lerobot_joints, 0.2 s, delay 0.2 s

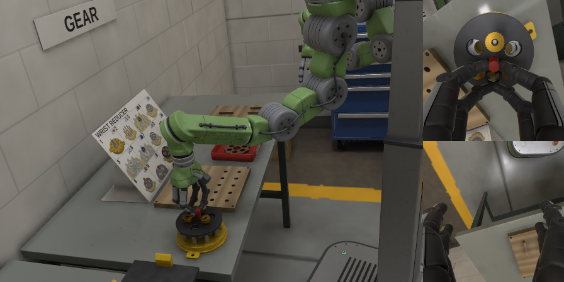R joints 31 -38 94 62 105 165 -16, 377 -371 144, 0 0 -100, 0 100 0, 126, tips 18 -74 147, 18 74 147, -18 74 147, -18 -74 147. L joints 58 8 52 50 124 142 -35, 339 610 79, 0 0 -100, 20 98 0, 10, tips 19 13 146, 18 -13 146, -18 -5 145, -18 5 145. Torso joints 763. Base. Camera -330 1333 761, 55 -71 -44, -82 -56 -14
{"right_j1.pos": 30.6, "right_j2.pos": -37.6, "right_j3.pos": 94.0, "right_j4.pos": 61.9, "right_j5.pos": 104.8, "right_j6.pos": 165.0, "right_j7.pos": -15.9, "right_grip.pos": 100, "right_thumb_x.pos": 18.4, "right_thumb_y.pos": -73.8, "right_thumb_z.pos": 146.7, "right_index_x.pos": 18.4, "right_index_y.pos": 73.7, "right_index_z.pos": 146.7, "right_middle_x.pos": -18.4, "right_middle_y.pos": 73.7, "right_middle_z.pos": 146.7, "right_ring_x.pos": -18.4, "right_ring_y.pos": -73.7, "right_ring_z.pos": 146.7, "left_j1.pos": 58.0, "left_j2.pos": 7.9, "left_j3.pos": 52.2, "left_j4.pos": 50.0, "left_j5.pos": 124.3, "left_j6.pos": 142.3, "left_j7.pos": -34.9, "left_grip.pos": 8, "left_thumb_x.pos": 18.7, "left_thumb_y.pos": 13.1, "left_thumb_z.pos": 145.9, "left_index_x.pos": 18.4, "left_index_y.pos": -12.7, "left_index_z.pos": 146.1, "left_middle_x.pos": -18.4, "left_middle_y.pos": -5.3, "left_middle_z.pos": 145.1, "left_ring_x.pos": -18.4, "left_ring_y.pos": 5.0, "left_ring_z.pos": 145.2, "t1.pos": 763.1, "forward.pos": 0.0, "left.pos": 0.0, "turn_left.pos": 0.0}

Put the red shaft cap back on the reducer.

{"right_j1.pos": 30.5, "right_j2.pos": -37.7, "right_j3.pos": 94.1, "right_j4.pos": 61.9, "right_j5.pos": 104.7, "right_j6.pos": 165.1, "right_j7.pos": -15.8, "right_grip.pos": 100, "right_thumb_x.pos": 18.4, "right_thumb_y.pos": -73.8, "right_thumb_z.pos": 146.7, "right_index_x.pos": 18.4, "right_index_y.pos": 73.6, "right_index_z.pos": 146.7, "right_middle_x.pos": -18.4, "right_middle_y.pos": 73.6, "right_middle_z.pos": 146.7, "right_ring_x.pos": -18.4, "right_ring_y.pos": -73.6, "right_ring_z.pos": 146.7, "left_j1.pos": 58.0, "left_j2.pos": 8.2, "left_j3.pos": 50.2, "left_j4.pos": 50.7, "left_j5.pos": 125.8, "left_j6.pos": 140.4, "left_j7.pos": -33.5, "left_grip.pos": 0, "left_thumb_x.pos": 18.7, "left_thumb_y.pos": -3.4, "left_thumb_z.pos": 138.3, "left_index_x.pos": 18.4, "left_index_y.pos": 11.1, "left_index_z.pos": 134.8, "left_middle_x.pos": -18.4, "left_middle_y.pos": 15.2, "left_middle_z.pos": 133.4, "left_ring_x.pos": -18.4, "left_ring_y.pos": -15.5, "left_ring_z.pos": 133.5, "t1.pos": 763.1, "forward.pos": 0.0, "left.pos": 0.0, "turn_left.pos": 0.0}
